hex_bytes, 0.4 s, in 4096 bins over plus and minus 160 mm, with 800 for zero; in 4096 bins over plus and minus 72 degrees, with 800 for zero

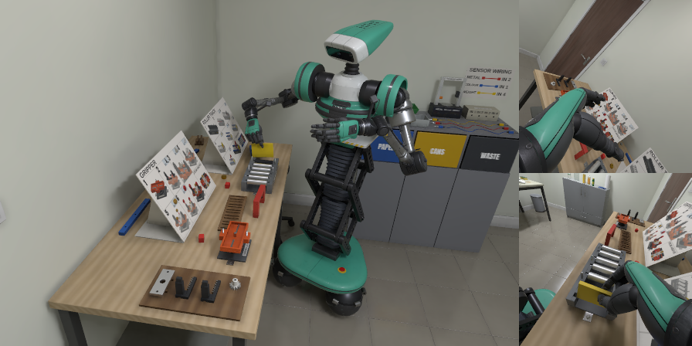R 34 724 1676, 40 91 -10, -20 -2 -98, 0, tips 16 38 124, 17 55 125, 7 45 63, -10 43 56, -22 42 51. L 240 460 1276, -86 10 50, 50 2 86, 96, tips 15 12 123, 21 -106 124, 4 -106 125, -13 -107 122, -28 -104 102. Base. Camera 1686, 1 47 88, 100 -3 0

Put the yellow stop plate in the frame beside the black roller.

82C7FE85C800800800FFF800800800800800800800800800800800800800800800800800800800800800000800800800800800800800800800800800800800800800800800800
